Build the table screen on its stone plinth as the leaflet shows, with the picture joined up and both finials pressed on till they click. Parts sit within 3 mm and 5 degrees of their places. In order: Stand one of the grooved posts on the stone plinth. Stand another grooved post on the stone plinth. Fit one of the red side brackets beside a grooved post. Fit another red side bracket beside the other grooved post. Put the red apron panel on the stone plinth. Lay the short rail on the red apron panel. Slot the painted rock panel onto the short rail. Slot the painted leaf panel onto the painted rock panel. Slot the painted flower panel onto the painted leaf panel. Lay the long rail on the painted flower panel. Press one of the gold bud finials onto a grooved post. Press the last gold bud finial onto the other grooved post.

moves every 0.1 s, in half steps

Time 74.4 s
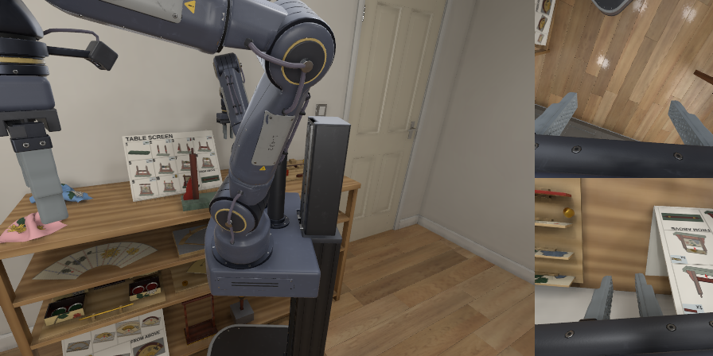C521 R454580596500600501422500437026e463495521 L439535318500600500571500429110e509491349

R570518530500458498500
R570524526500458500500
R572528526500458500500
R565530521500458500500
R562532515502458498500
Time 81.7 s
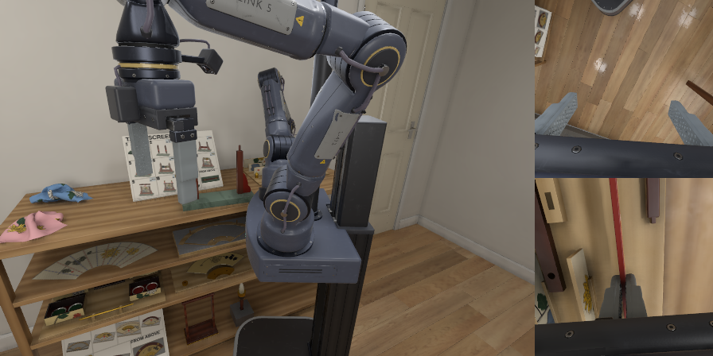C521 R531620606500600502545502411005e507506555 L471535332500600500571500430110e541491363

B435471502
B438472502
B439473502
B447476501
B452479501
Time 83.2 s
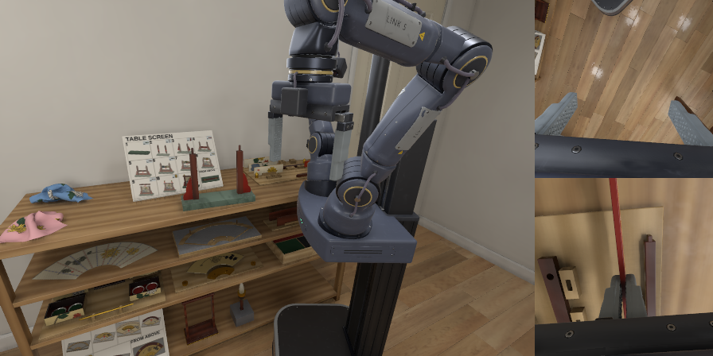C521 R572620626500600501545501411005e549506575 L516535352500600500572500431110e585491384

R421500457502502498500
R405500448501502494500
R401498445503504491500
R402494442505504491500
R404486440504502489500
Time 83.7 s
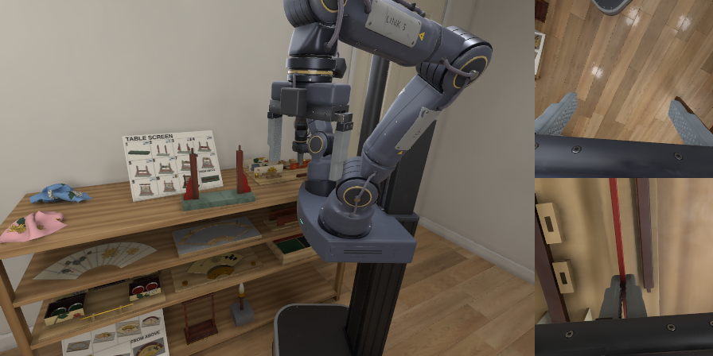C521 R549620613505600504543501410005e542499564 L516535352500600500572500431110e585491384

R402478438504502489500
R405468434504504487500e464474433
R413462434506504487500
R417456435506502487500
R417450434504502489500
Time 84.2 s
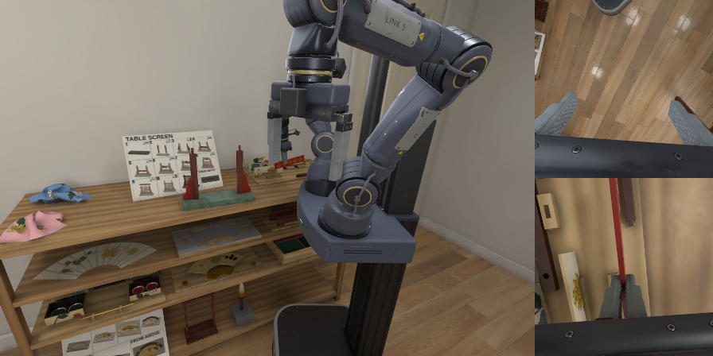C521 R526612597516598508541501409005e535492548 L516535352500600500572500431110e585491384

R417446434504504489500
R417442434503504491500
R421442433501502494500
R427442432
R427440432500502500500e509490468
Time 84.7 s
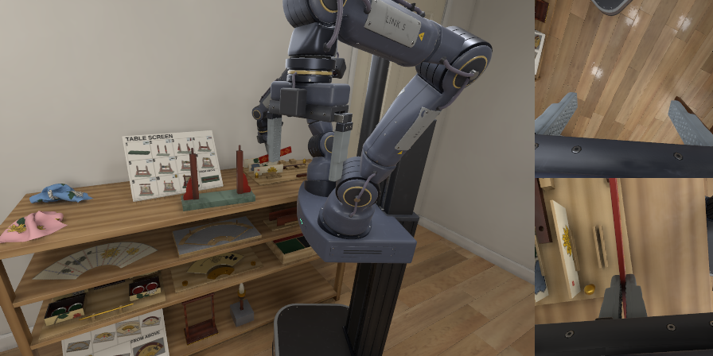C521 R506597580523597511539501408005e537488537 L516535352500600500572500431110e585491384

R425436434498502502500
R421436433497502505500
R423440432495502507500
R424442428495502509500
R426444426494502511500
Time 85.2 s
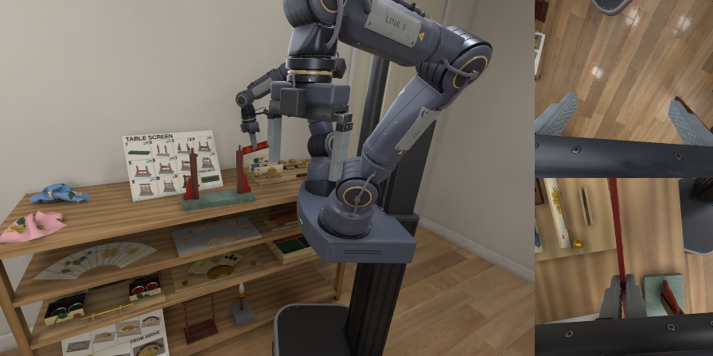C521 R486582562519598508538501407005e538486530 L516535352500600500572500431110e585491384

R426446428494502513500
R425444430494500513500
R420446429494500513500e478504467
R416448428494502513500
R412452426494502513500
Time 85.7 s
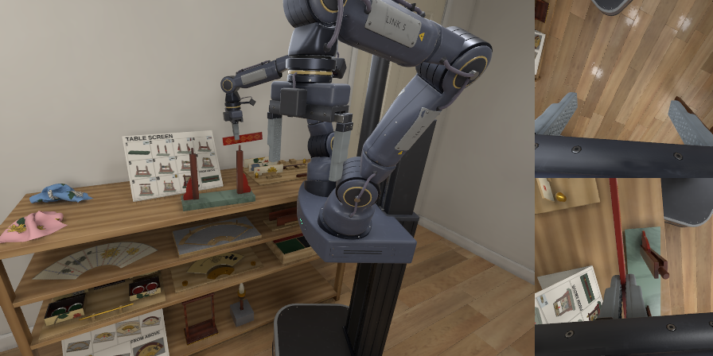C521 R466568543508600504536500407005e534487523 L516535352500600500572500431110e585491384

R414460428494500513500
R416472426496500511500
R419482423497500509500
R438502436
R455518455498500502500
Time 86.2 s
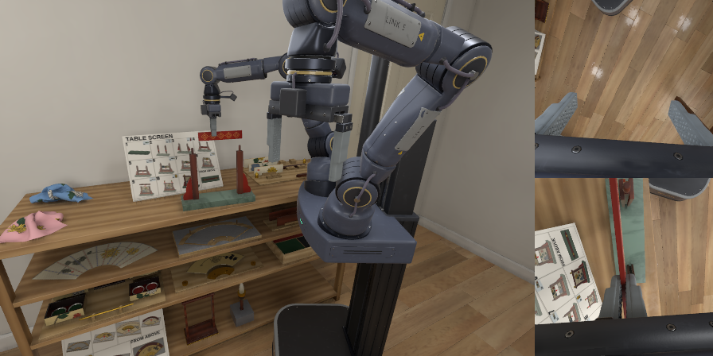C521 R445562524501600501536501407005e522492514 L515536351500600500572500431110e585491384

R478524478
R493518493
R502512500
R504508499
hold
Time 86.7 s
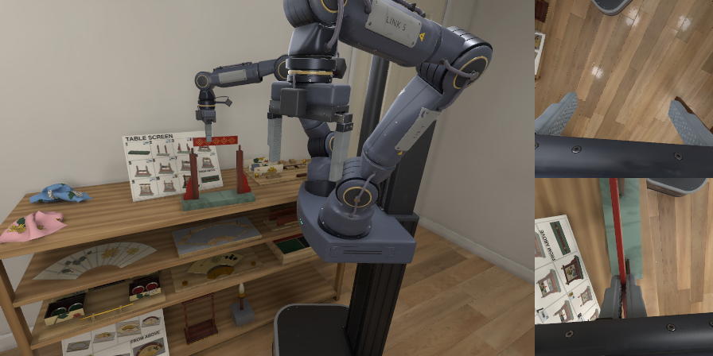C521 R442567521500600500536500407005e519494512 L516535351500600500572500431110e586492384

hold
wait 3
R505498503
R505498505
hold
hold
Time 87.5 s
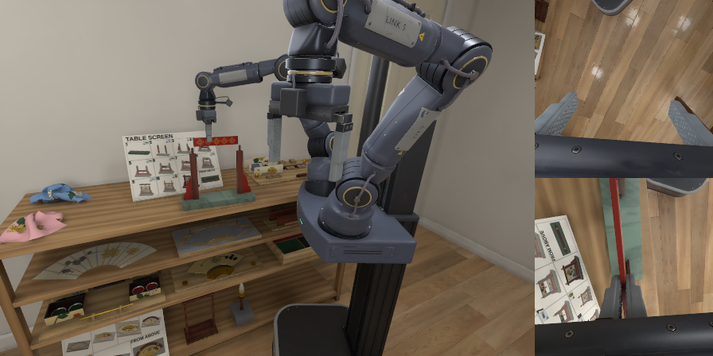C521 R442567521500600500536500407005e519494512 L516535351500600500572500431110e586492384

hold
R502502502
R502508502
R504512499
R504516499e496502491
R504518499
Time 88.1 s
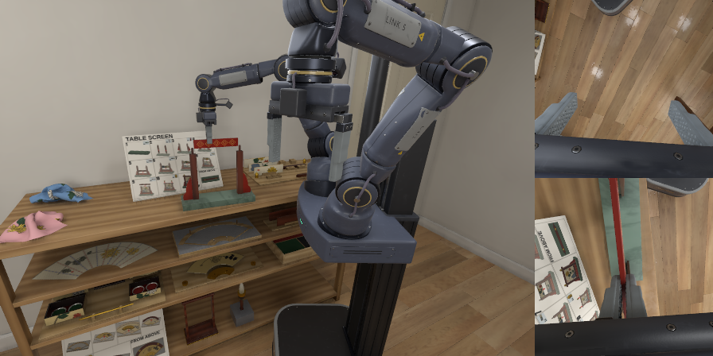C521 R443569521500600500536500407005e519494512 L516535351500600500572500431110e586491384

R502522500
R502520500
R502514500
R502508500
R502508502
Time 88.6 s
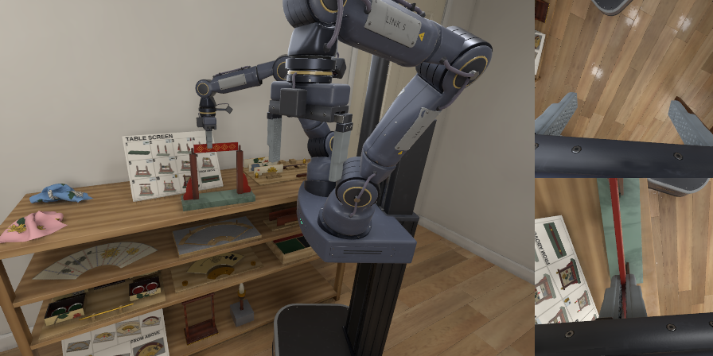C521 R443573520500600500536500407005e518495511 L516536351500600500572500431110e586491384

R502510502
R502514502
R502530502
R502546502
R502556502
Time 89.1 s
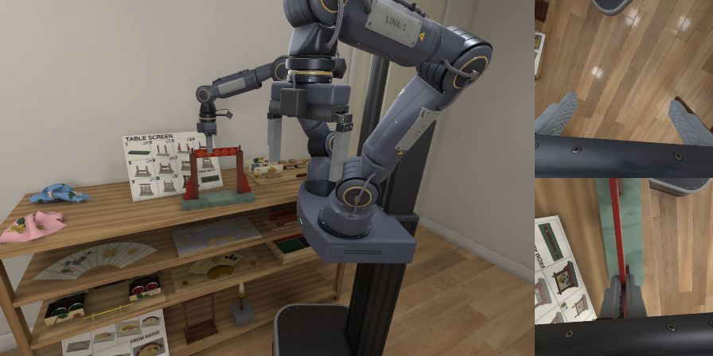C521 R443580520500600500536500407005e516496510 L516535351500600500572500431110e586491384

R503562504
R503566504
R500566502
R500566502e472522491
R501566504
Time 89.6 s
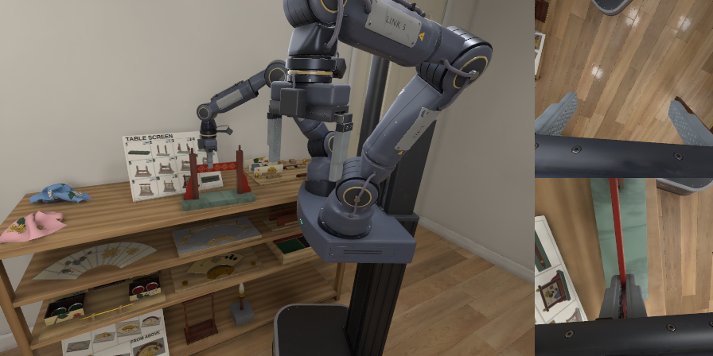C521 R442597520501600500536500407005e510500509 L516535351500600500572500431110e586491384

R502564502
R502566500
R502566500
R500564502
R501562504
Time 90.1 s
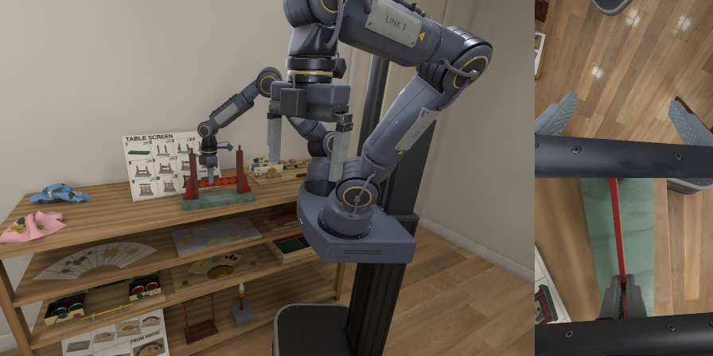C521 R442614521501600500536500407005e502507508 L516536351500600500572500431110e586491384

R503556506
R503542504e481524495
R503528504
R503516504
R503510504500500500515
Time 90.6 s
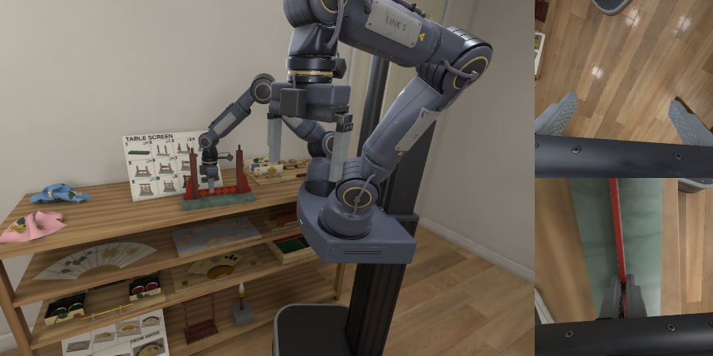C521 R443624521500600500536500407005e498512508 L516536351500600500572500431110e586492384

hold
R500502502
hold
hold
hold
R502498502
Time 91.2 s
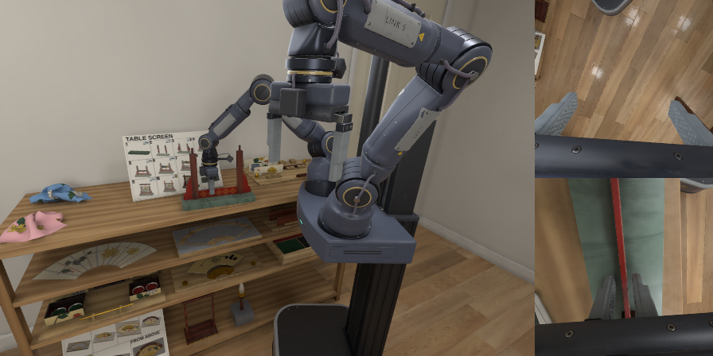C521 R442625521501600500536500407020e498513508 L516536351500600500572500431110e586492384

hold
hold
R502474500
R502446500
R504422501
R507410503
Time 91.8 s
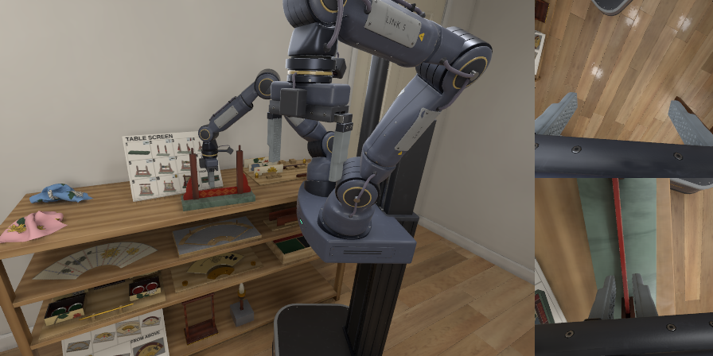C521 R443614521500600500536500407020e502508509 L516535351500600500572500431110e586492384

R506406501
R504408497e538466497
R502410498
R500410500
R506424509
